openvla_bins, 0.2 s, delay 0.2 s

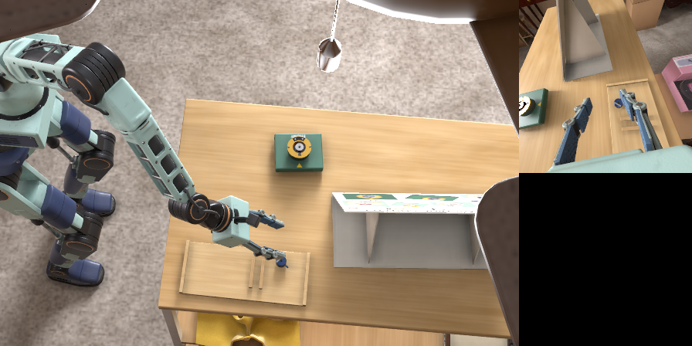R 37 152 1995, 66 30 69, 3 91 -41, 63. Camera 2807, 1 -40 -92

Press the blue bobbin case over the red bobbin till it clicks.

130 135 135 128 129 127 119
